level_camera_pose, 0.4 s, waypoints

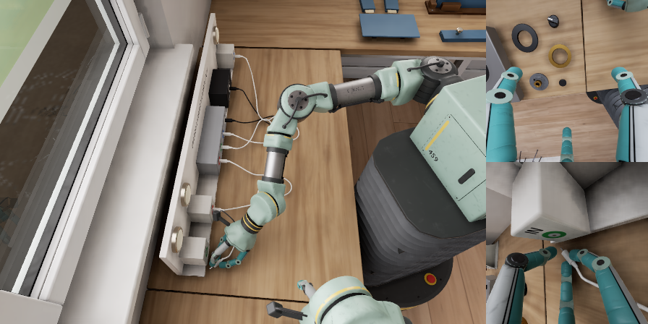R -110 962 241, -60 66 -45, 52 75 40, 19, tips 0 -27 147, 12 6 148, -12 6 148. L 114 700 45, 0 100 0, -29 0 96, 142, tips 0 82 147, 71 -41 147, -71 -41 147. Base. Camera 1690, -4 86 51, 100 4 0
R473740310440566455552575540019t500500500i500500500m500500500 L529675261500600500471500596142t500500500i500500500m500500500 B500500500

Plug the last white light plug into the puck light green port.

R474740310435566462557575533004i495499498m505500498 B500499500
